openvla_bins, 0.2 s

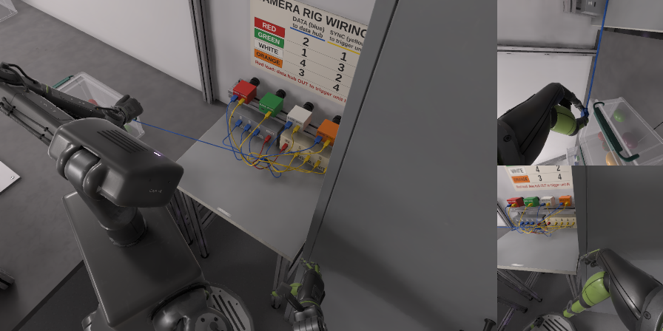R 111 300 952, -43 10 90, 71 -57 41, 96, tips 15 -12 123, 21 106 124, 4 106 125, -13 107 122, -28 104 102. L -429 -176 1255, -52 2 86, -67 61 -42, 3, tips 16 -36 124, 18 -61 125, 6 -45 63, -10 -43 56, -22 -42 51. Base. Camera 1085, -1 -58 -81

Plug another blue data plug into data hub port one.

128 128 128 128 128 128 255 128 128 128 128 128 128 128 128 128 128 128 128 128 128 128 128 128 128 128 128 128 0 128 128 128 128 128 128 128 128 128 128 128 128 128 128 128 128 128 128
